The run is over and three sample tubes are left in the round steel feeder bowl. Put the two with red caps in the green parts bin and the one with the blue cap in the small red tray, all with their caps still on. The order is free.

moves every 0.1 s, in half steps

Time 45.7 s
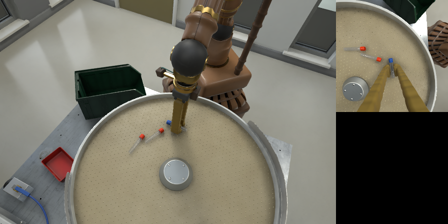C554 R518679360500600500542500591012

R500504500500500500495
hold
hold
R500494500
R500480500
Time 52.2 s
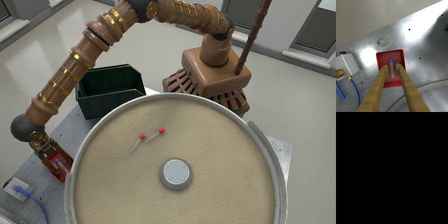C554 R394745344500600500563500577032

hold
hold
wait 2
R500476500
R500448500
R500414500
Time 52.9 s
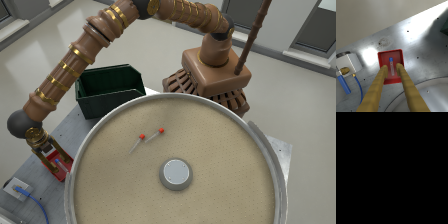C554 R394737344500600500563500577033

R502396501500498500500
R506378500500494500500
R511374500500488500500
R516372498500476500500
R524376499501464498500
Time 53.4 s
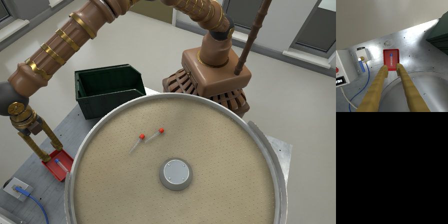C554 R397705344499600499552501585033

R535378499501454498500
R544380498501448498500
R557386497502444501500
R571396496502444501500
R587408494501446498500
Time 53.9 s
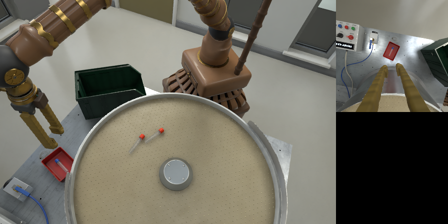C554 R412675343499600499505501600033

R599422495501446498500
R611440493501446498500
R618456492501446498500
R623474494501444498500
R625486495501444498500
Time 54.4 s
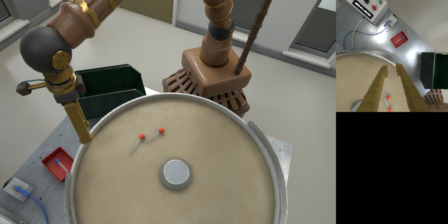C554 R443662341499600499455500589033

R628502494501446498500
R626514493502446496500
R620522493502448496500
R608526494501452498500
R584524495501462498500
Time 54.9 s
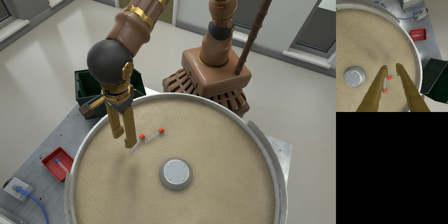C554 R475667339499600500419499559033

R557518497501474498500
R529510499
R509502499499496497500
hold
R499500502
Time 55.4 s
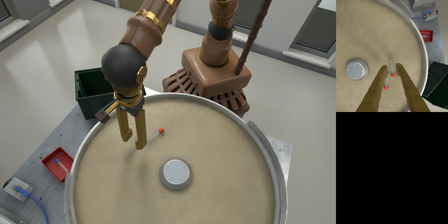C554 R480669339500600500414500551033

R500502500
R500516500
R499532497
R499538497
R500536500
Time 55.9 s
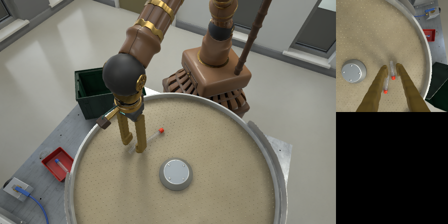C554 R480676338500600500414500552033

R502530501
R500522500
R500510500
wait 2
R500504500500500500490
R500504500500500500490
R500504500500500500490
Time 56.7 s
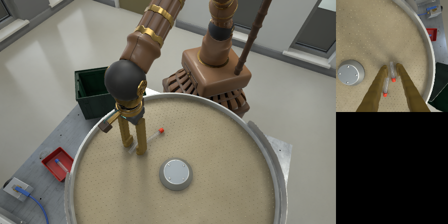C554 R480679338500600500414500552033

hold
hold
R499504502500500500490
R497504501500500500490
R499504502500500500487
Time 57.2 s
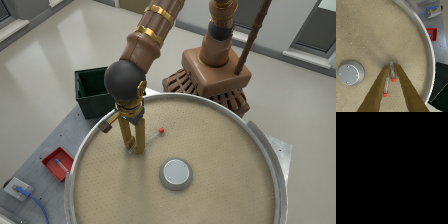C554 R480679338500600500414500552012

R500504500
hold
hold
R500504500500500500497
R500494500
R499480502
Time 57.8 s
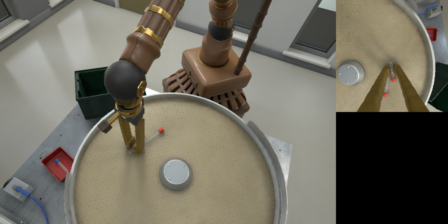C554 R480679338500600500414500552011

R498458506
R496438509
R495438513
R494454515
R495474513
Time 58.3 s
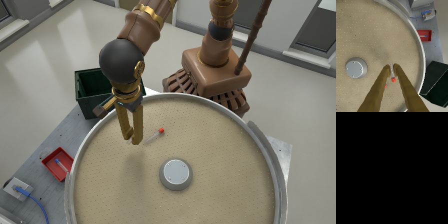C554 R478666341500600500414500552011

R498488506
R499496502
hold
hold
R495498524
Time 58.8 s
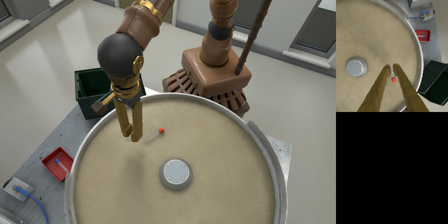C554 R478664342500600500414500552011

R486494550
R476490581
R469492604
R466496620
R464502626
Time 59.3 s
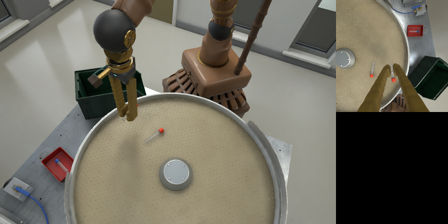C554 R472663364500600499414501552011

R463510628
R462516625
R463524623
R464532621
R464542619
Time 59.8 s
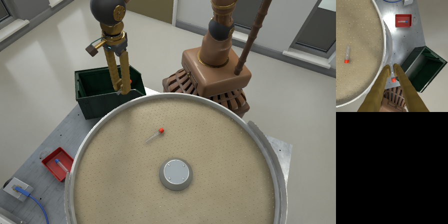C554 R462669398501600498414501552011

R466550616
R468562610
R470572605
R472584596
R473594586
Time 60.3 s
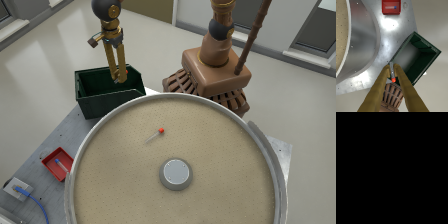C554 R454686427501600499414501552011

R480604572
R483614558
R488622540
R492626525
R495628511
